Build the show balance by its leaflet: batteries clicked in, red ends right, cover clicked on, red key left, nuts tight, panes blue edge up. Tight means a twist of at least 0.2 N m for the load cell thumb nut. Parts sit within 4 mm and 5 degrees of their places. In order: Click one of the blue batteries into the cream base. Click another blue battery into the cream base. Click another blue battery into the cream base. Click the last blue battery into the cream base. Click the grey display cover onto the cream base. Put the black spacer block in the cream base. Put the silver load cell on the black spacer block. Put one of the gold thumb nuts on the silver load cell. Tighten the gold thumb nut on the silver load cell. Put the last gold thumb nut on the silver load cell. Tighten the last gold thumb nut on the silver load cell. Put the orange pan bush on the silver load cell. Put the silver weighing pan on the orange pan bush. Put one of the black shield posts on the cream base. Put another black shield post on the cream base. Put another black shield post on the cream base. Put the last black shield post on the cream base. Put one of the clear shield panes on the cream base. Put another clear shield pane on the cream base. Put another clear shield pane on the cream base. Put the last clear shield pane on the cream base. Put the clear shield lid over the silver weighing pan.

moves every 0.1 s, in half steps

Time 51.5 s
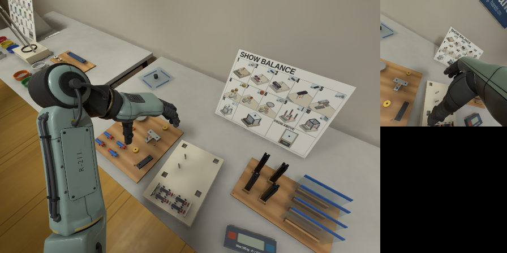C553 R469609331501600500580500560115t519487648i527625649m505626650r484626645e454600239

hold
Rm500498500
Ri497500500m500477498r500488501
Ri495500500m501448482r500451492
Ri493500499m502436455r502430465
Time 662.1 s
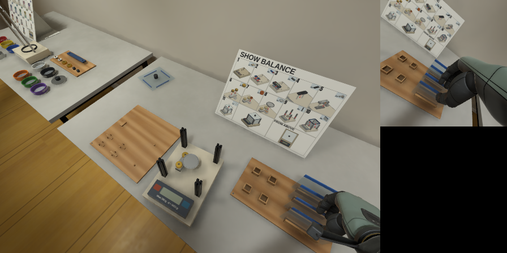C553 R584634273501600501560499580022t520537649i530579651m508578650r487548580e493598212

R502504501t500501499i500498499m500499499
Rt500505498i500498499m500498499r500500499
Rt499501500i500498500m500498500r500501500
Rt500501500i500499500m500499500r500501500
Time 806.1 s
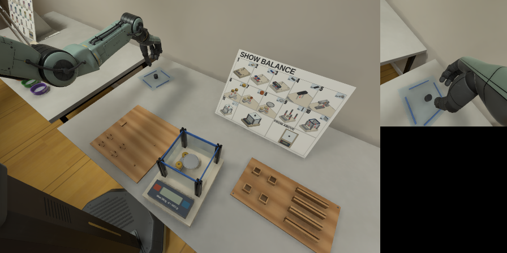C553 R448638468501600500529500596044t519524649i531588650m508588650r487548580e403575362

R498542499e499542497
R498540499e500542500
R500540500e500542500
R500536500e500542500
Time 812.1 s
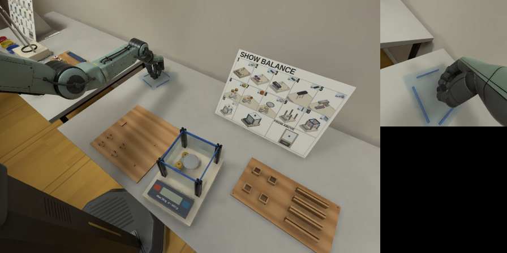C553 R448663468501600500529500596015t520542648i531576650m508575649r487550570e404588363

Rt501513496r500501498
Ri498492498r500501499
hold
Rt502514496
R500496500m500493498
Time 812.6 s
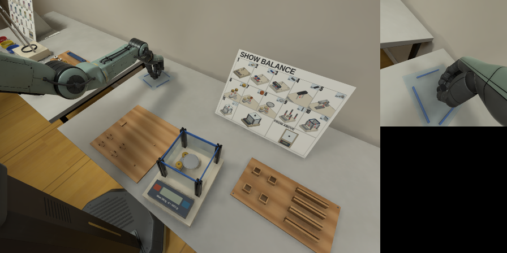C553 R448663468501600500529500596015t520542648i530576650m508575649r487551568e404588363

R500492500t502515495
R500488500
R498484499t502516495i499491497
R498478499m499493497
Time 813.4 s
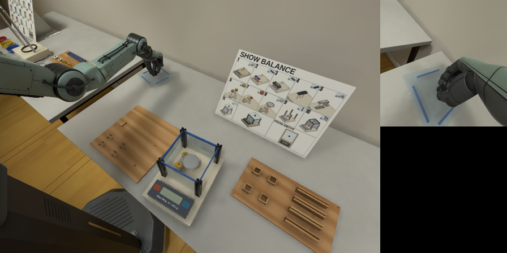C553 R448657467501600500529500596015t520542648i531576650m508575649r487551568e403590362

hold
R500490500
R500480500
R501470498
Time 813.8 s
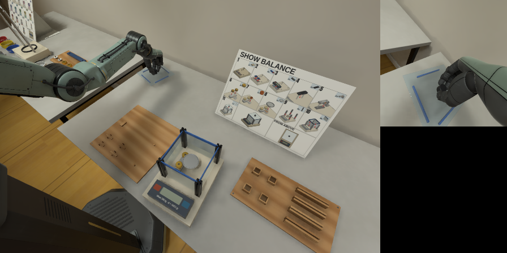C553 R448655467501600500529500596015t520542648i531576650m508575649r487551568e403590362

R502464497
R506460487500504500500
R510460473500508500500
R514468459500510500500
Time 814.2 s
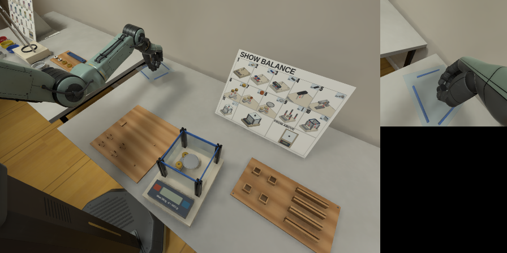C553 R450646463501600501533499594014t520542648i531576650m508575649r487551568e403592359

R518476450499512502500
R519480444499514502500
R518480445500514500500
R518482445500512500500
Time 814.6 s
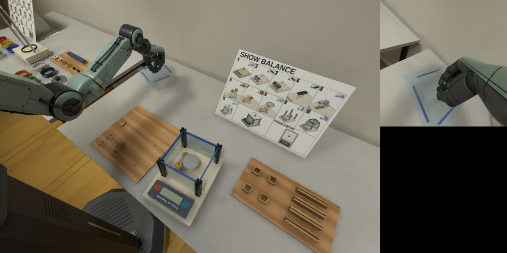C553 R454641451501600501543499590014t520542648i531576650m508575649r487551568e401599350

R521480445497512501500
R519480444497514501500
R518480445499514502500
R518480445499514502500
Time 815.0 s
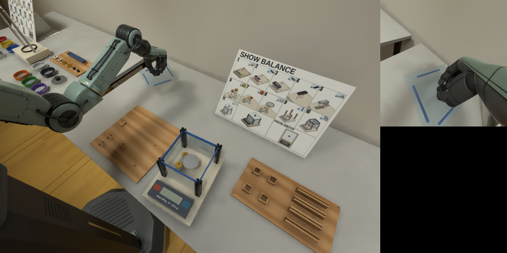C553 R458637439500600501552499586014t520542648i531576650m507575649r487551568e400603343

R521478445498514499500
R520480446498514499500
R518482445497512501500
R518480445499514502500
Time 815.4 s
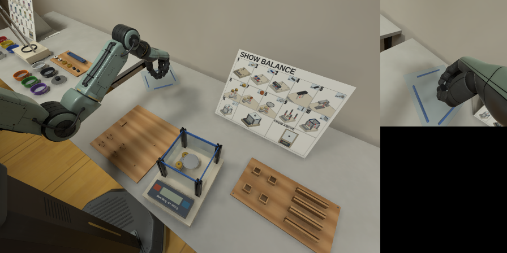C553 R462633428501600500559499581014t520542648i531576650m507575649r487551568e399606337

R518478445500514500500
R520478446498514499500
R520480446497514501500
R520480446499512502500
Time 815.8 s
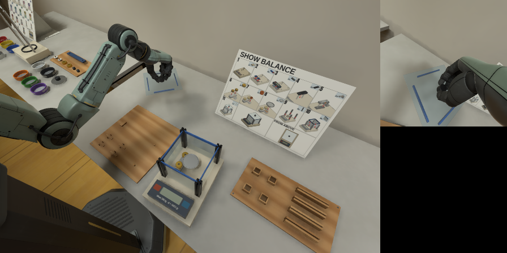C553 R466628416500600500568499574014t521542648i531576650m507575649r487551568e398608332

R520480446500512500500
R519480444498514499500
R519478444498514499500
R518478445499514502500
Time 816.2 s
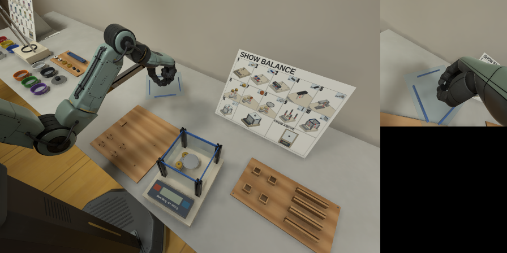C553 R471623402501600501576499565014t521542648i531576650m507575649r487551568e398610327

R518480445499514502500
R518480445498512499500
R519480444498512499500
R519484444500514500500
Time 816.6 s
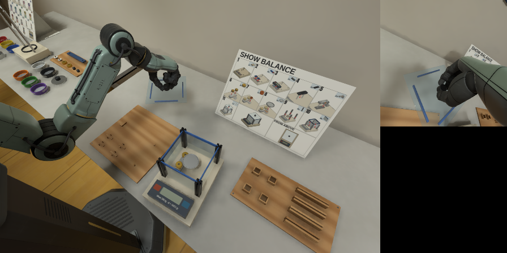C553 R475619390501600501582499557014t521542648i531576650m507575649r487551568e398610323

R518490445499514502500
R518496445497514501500
R519500444498514499500
R519500444500514500500
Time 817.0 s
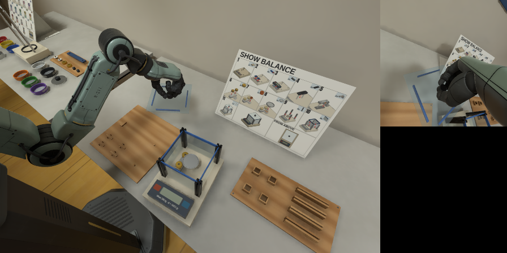C553 R479619378501600500588499548014t521542648i531576650m507575649r487551568e398611319

R519498441500516500500
R519500441498516499500
R521500442498514499500
R519498444500514500500
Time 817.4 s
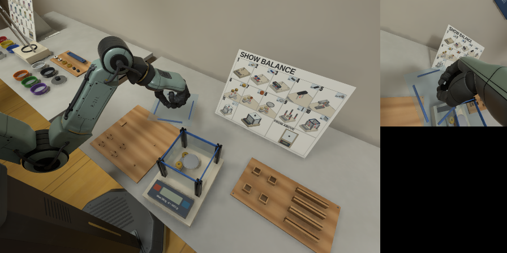C553 R484618364501600501593499538014t521542648i531576650m507575649r487551568e397612315

R519500444499514502500
R519500441497514501500
R519500441498514499500
R518500443500514500500
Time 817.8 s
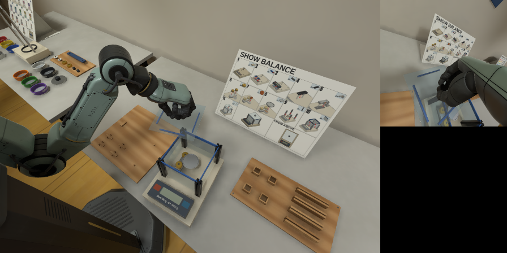C553 R488619352500600501596500528014t521542648i531576650m507575649r487551568e397613312

R521500442500514500500
R521500442498514499500
R521500442498516499500
R521500442500516500500
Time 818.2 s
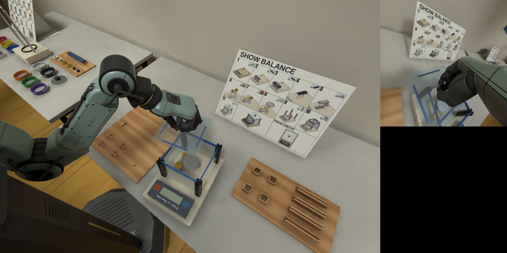C553 R492619339500600501599500516014t521542648i531576650m507575649r487551568e397613309

R521500442500514500500
R518500443498514499500
R517502444498514499500
R515504455499512502500
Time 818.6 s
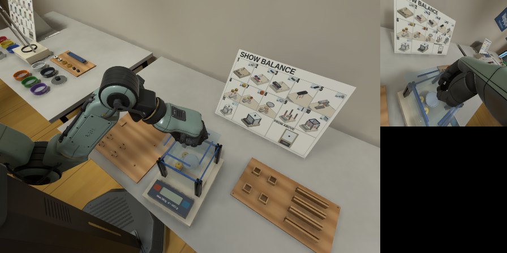C553 R496619326500600501600500506014t521542648i531576650m507575649r487551568e398613306

R512506467500508500500
R506512483498504499500
R500514493
R498508499
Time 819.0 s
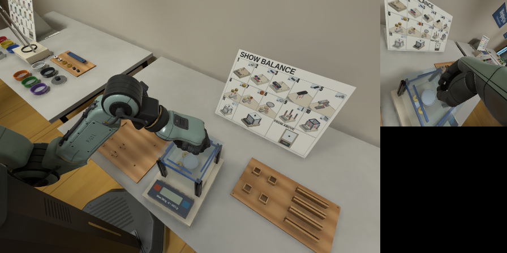C553 R497622323500600500600500503014t521542648i531576650m507575649r487551568e398613305

R500502500
hold
hold
R498502499
R498504499499496497500
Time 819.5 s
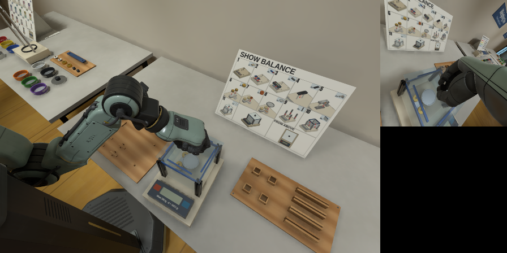C553 R498622323500600500600500503014t521542648i531576650m507575649r487551568e397613305

R498506499499494497500
R498506499498496499500
R497508501498498499500
R499508502
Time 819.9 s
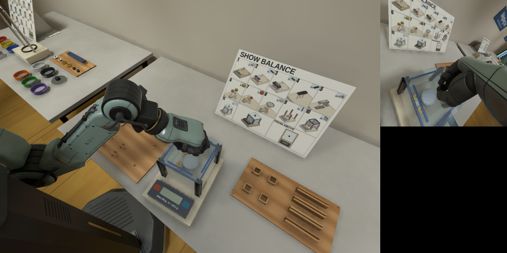C553 R497624322502600499600498506014t521542648i531576650m507575649r487551568e396614304

R500506500
R500504500
hold
hold
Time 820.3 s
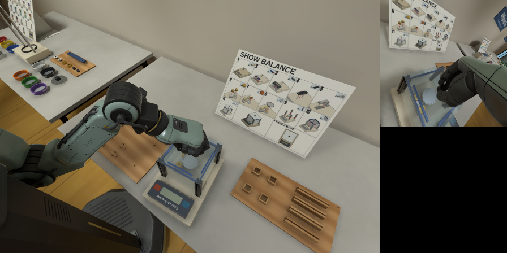C553 R497625323502600499600498507014t521542648i531576650m507575649r487551568e395614304

hold
R498500499
R498500499500498500500
R498502499
Rt501516494i498491498m501493497
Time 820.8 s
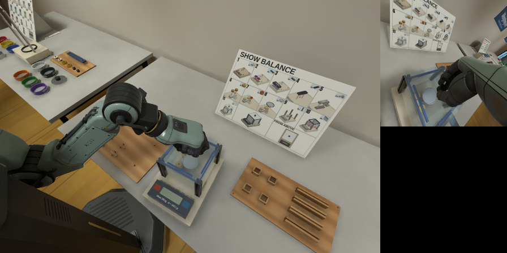C553 R497626322502600499600498507014t521542648i531576650m507575649r487551568e394614304

R498502499
R500502500
R500504500
hold
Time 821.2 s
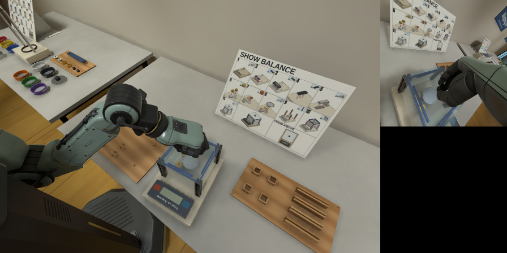C553 R497626322502600499600498507014t521543648i531576650m508575649r487551568e394614304

R500502500
R500504500
hold
R500500500
hold
R500500500
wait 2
